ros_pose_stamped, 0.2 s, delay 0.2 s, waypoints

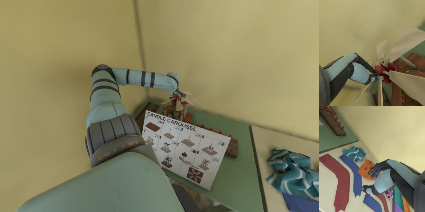R 482 -417 334, 9 -3 -100, 80 59 5, 32, tips 13 17 104, 20 61 105, 6 62 105. L 397 523 260, 2 20 -98, -81 -57 -13, 0, tips 13 -33 104, 14 -45 106, 6 -38 53. Base. Head 61 41. Camera 53 74 678, 34 66 -67, 87 -48 -4
right_pose: {position: {x: 0.4824, y: -0.4166, z: 0.3337}, orientation: {x: 0.451, y: 0.891, z: 0.008, w: 0.045}}
right_gripper: {position: 0.0319}
right_thumb: {thumb_x: 0.0130, thumb_y: 0.0170, thumb_z: 0.1043}
right_index: {index_x: 0.0202, index_y: 0.0613, index_z: 0.1050}
right_middle: {middle_x: 0.0056, middle_y: 0.0617, middle_z: 0.1051}
left_pose: {position: {x: 0.3974, y: 0.5229, z: 0.2599}, orientation: {x: -0.885, y: 0.454, z: 0.038, w: 0.095}}
left_gripper: {position: 0.0000}
left_thumb: {thumb_x: 0.0130, thumb_y: -0.0328, thumb_z: 0.1037}
left_index: {index_x: 0.0137, index_y: -0.0450, index_z: 0.1056}
left_middle: {middle_x: 0.0057, middle_y: -0.0382, middle_z: 0.0525}
base: {forward: 0.0000, left: 0.0000, turn_left: 0.000}
head: {pan: 1.066, tilt: 0.718}

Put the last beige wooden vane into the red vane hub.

right_pose: {position: {x: 0.4824, y: -0.4161, z: 0.3339}, orientation: {x: 0.454, y: 0.890, z: 0.006, w: 0.042}}
right_thumb: {thumb_x: 0.0131, thumb_y: 0.0165, thumb_z: 0.1042}
right_index: {index_x: 0.0202, index_y: 0.0608, index_z: 0.1051}
right_middle: {middle_x: 0.0056, middle_y: 0.0617, middle_z: 0.1050}
left_pose: {position: {x: 0.3970, y: 0.5225, z: 0.2585}, orientation: {x: -0.891, y: 0.442, z: 0.040, w: 0.094}}
left_thumb: {thumb_x: 0.0144, thumb_y: -0.0438, thumb_z: 0.0998}
left_index: {index_x: 0.0158, index_y: -0.0330, index_z: 0.1007}
left_middle: {middle_x: 0.0057, middle_y: -0.0373, middle_z: 0.0524}
